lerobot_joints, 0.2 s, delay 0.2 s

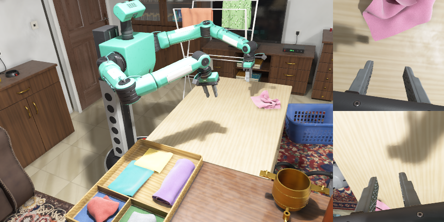R joints 93 39 -80 92 -89 85 -39, 672 -165 1044, 20 22 -95, -98 -1 -21, 34. L joints 103 38 -114 67 104 -75 25, 749 341 938, 8 0 -100, -2 -100 0, 50. Torso joints 587. Base. Camera 1078 -1316 1668, -44 74 -51, 88 48 -7
{"right_j1.pos": 92.9, "right_j2.pos": 39.5, "right_j3.pos": -79.5, "right_j4.pos": 92.0, "right_j5.pos": -89.1, "right_j6.pos": 84.6, "right_j7.pos": -39.2, "right_grip.pos": 31, "left_j1.pos": 102.8, "left_j2.pos": 38.0, "left_j3.pos": -113.8, "left_j4.pos": 67.1, "left_j5.pos": 103.6, "left_j6.pos": -75.5, "left_j7.pos": 24.9, "left_grip.pos": 45, "t1.pos": 586.7, "forward.pos": 0.0, "left.pos": 0.0, "turn_left.pos": 0.0}

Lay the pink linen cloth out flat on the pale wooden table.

{"right_j1.pos": 92.7, "right_j2.pos": 39.5, "right_j3.pos": -79.6, "right_j4.pos": 92.1, "right_j5.pos": -89.2, "right_j6.pos": 84.3, "right_j7.pos": -39.2, "right_grip.pos": 31, "left_j1.pos": 102.0, "left_j2.pos": 37.9, "left_j3.pos": -113.5, "left_j4.pos": 65.8, "left_j5.pos": 103.6, "left_j6.pos": -75.9, "left_j7.pos": 25.3, "left_grip.pos": 45, "t1.pos": 590.1, "forward.pos": 0.0, "left.pos": 0.1, "turn_left.pos": 0.0}
